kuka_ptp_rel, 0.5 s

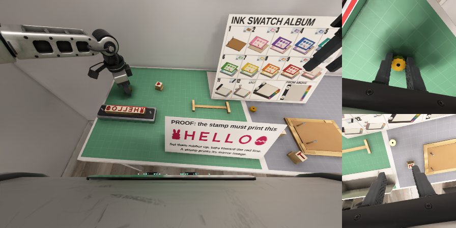R joints 100 78 -74 111 -78 113 -143, 355 -372 241, 0 0 -100, -3 -100 0, 47. L joints 93 40 -111 91 -88 71 -15, 482 205 19, 0 0 -100, 90 43 0, 24. Torso joints 421. Base. Head 0 59. Camera 108 0 419, 52 0 -86, 0 -100 0

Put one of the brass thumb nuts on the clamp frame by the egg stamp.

R: PTP_REL {A1 0.02, A2 -0.01, A3 0.01, A4 0.05, A5 0.02, A6 0.02, A7 0.06}
L: PTP_REL {A1 4.39, A2 3.52, A3 1.70, A4 4.42, A5 2.01, A6 4.51, A7 0.26}
L: GRIP(18.1)
